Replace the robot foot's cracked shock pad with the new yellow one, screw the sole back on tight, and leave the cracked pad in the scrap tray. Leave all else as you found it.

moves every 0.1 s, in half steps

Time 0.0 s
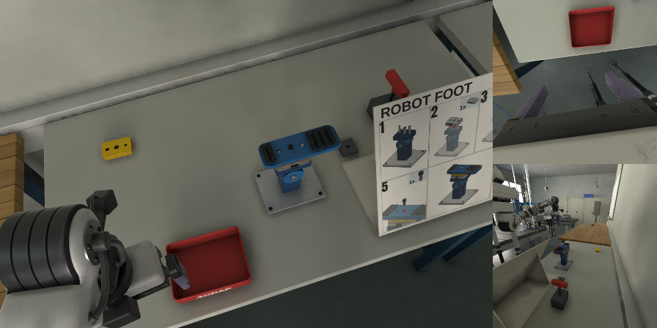C560 R453631276500600500593500536110e469602192

hold
B503497504
B511490515
B522480529
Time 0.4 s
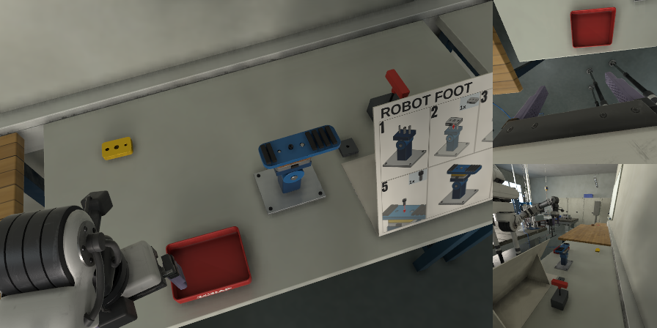C560 R452631275500600500592500539110e469602192

B532473541
B537469547
B538468548
B533471543
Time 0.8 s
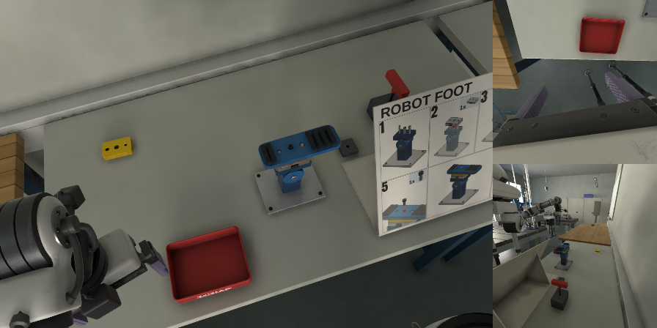C560 R445631278500600500586500551110e474602198

B525478533
B515487519
hold
hold
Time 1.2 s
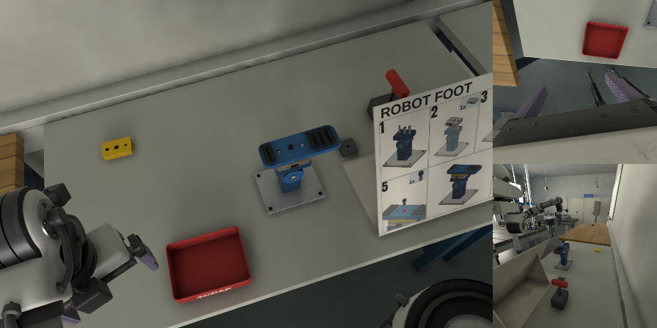C560 R443631279500600500583500555110e476602201

hold
hold
hold
hold
hold
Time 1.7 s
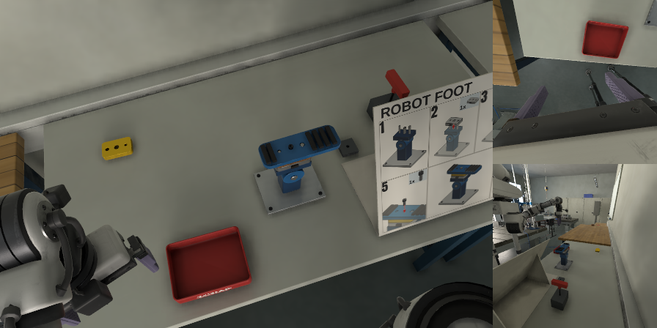C560 R443631279500600500583500555110e476602201

R514502515500500500490e504480504
R530506535500502500500e507462510
R553508560500508500500e495466524
R569512578500516500500e480478540
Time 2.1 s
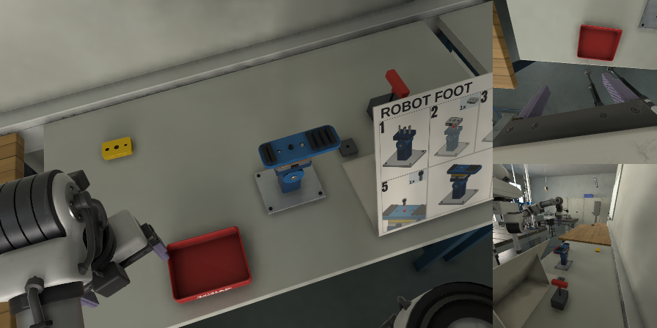C560 R449632286500600500585500553100e476596203

R580516590500528500500e467490555
R585518593500536500500e461496566
R587518594501540499500e459496576
R587516594501544499500e460496586
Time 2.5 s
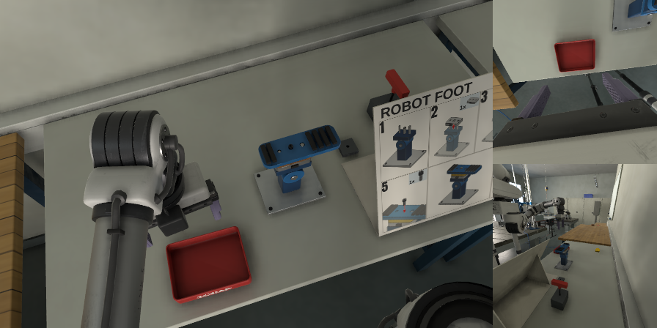C560 R466636305500600499595500532100e468594217

R584516594501546499500e456510600
R583516595500546500500
R581516597500544500500
R582516598501544499500e481498621
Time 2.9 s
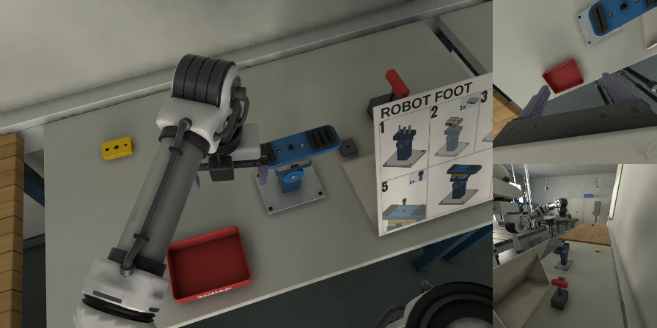C560 R484639325500600499600500498100e460595240

R584516597501544499500e491498623
R583516595501544499500e499500623
R584516594501544499500e509504625
R585518593501546501500e518506625
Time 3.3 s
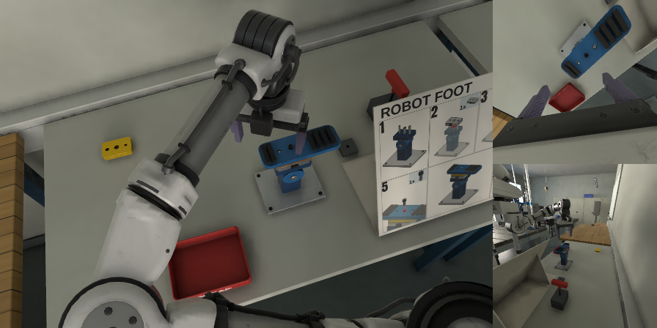C560 R501643346500600499594499466100e460595267

R588518590501546501500e526510623
R590516589501544499500e535510617
R593516583501544499500e544512612
R595518579503544500500e551514608
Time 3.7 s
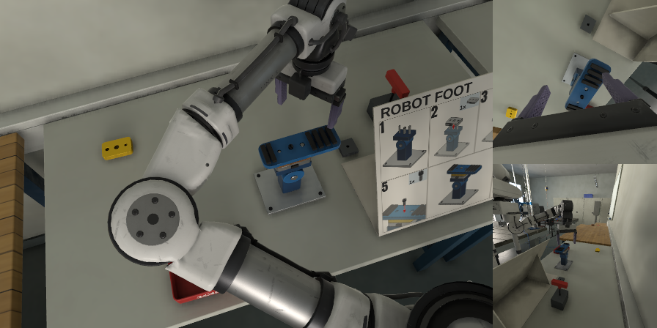C560 R521646365500600499578500437100e467597293

R597520576501544499500e558516604
R600522573500544500500e565516600
R605524569501546501500e574516595
R609524565503544500500e579520588
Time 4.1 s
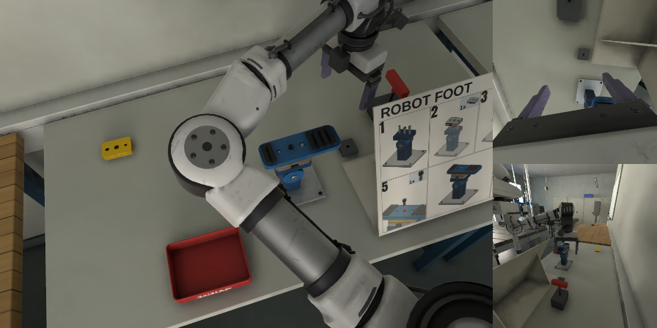C560 R539650378499600499557499418100e481600315

R611524561501540499500e583522581
R610522557501536499500e588522574
R600522549501526499500e588514563
R587520542501514499500
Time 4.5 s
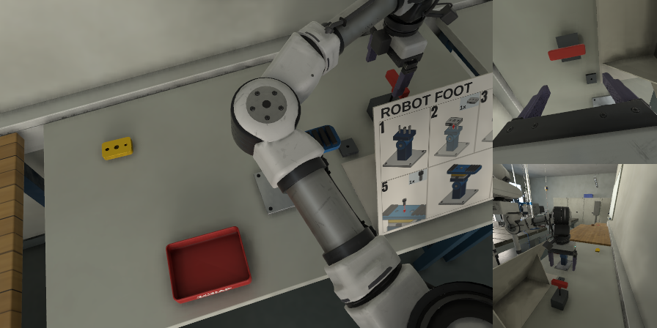C560 R565656392499600499529499404100e500605331

R564514531503506500500
R542510519
R519504509
hold
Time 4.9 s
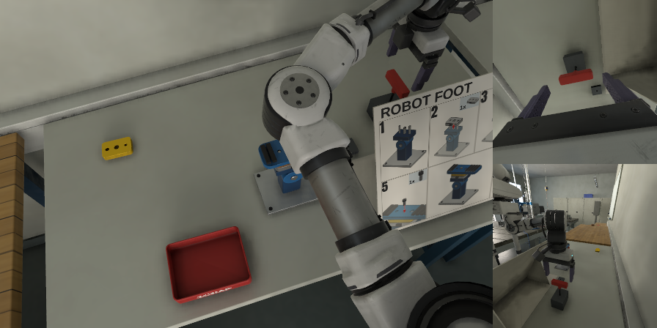C560 R575658396499600500527500404100e509606336

R499500501
hold
R500504500
R497522497
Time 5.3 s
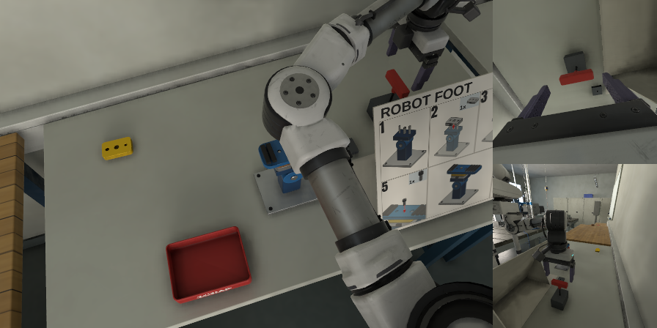C560 R575658397499600500527500404100e509607336

R493542495
R493558498e490524501
R497564500500502500500e494524503
R499554499
